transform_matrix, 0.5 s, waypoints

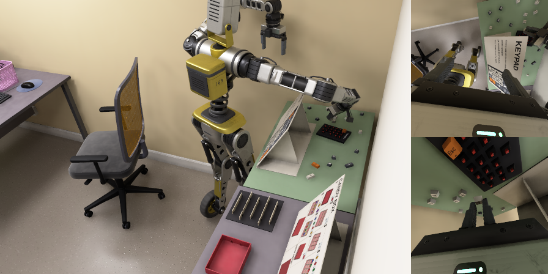R 392 -396 67, 14 53 -84, -97 25 0, 15. L 260 -131 422, 0 0 -100, 0 -100 0, 110. Base. Camera -1010 -1199 1197, 47 64 -61, 74 -66 -12
right matrix: -0.209 -0.968 0.138 0.392 -0.811 0.251 0.529 -0.396 -0.547 -0.002 -0.837 0.067; gripper: 0.015
left matrix: 1.000 0.002 -0.001 0.260 0.002 -1.000 0.000 -0.131 -0.001 0.000 -1.000 0.422; gripper: 0.110
base: 0.000 0.000 0.000

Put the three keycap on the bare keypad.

right matrix: 0.126 -0.988 -0.084 0.334 -0.830 -0.152 0.536 -0.415 -0.543 0.002 -0.840 0.059; gripper: 0.012
left matrix: 1.000 0.002 0.000 0.260 0.002 -1.000 0.000 -0.131 0.000 0.000 -1.000 0.422
base: -0.001 0.000 0.000
